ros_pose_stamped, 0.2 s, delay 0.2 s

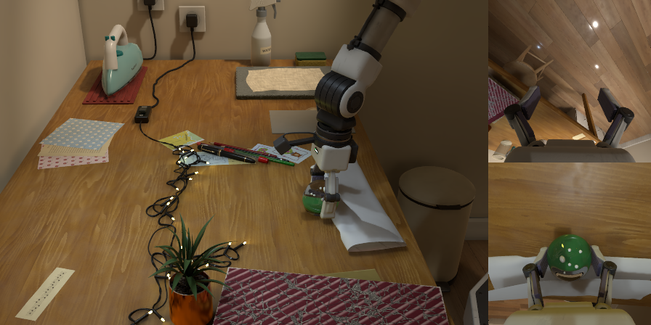R 666 -392 771, 7 -5 -100, -59 -81 0, 69. L 681 248 988, 0 0 -100, 0 100 0, 96. Camera 1439 154 1366, -63 -61 -48, -70 72 0
right_pose: {position: {x: 0.6657, y: -0.3920, z: 0.7714}, orientation: {x: 0.950, y: -0.309, z: 0.039, w: 0.015}}
right_gripper: {position: 0.0688}
left_pose: {position: {x: 0.6806, y: 0.2476, z: 0.9880}, orientation: {x: -0.001, y: 1.000, z: 0.001, w: 0.000}}
left_gripper: {position: 0.0960}

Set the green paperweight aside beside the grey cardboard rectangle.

right_pose: {position: {x: 0.6559, y: -0.4328, z: 0.8396}, orientation: {x: 0.939, y: -0.342, z: 0.040, w: 0.015}}
right_gripper: {position: 0.0496}
left_pose: {position: {x: 0.6806, y: 0.2474, z: 0.9882}, orientation: {x: 0.000, y: 1.000, z: 0.001, w: 0.001}}
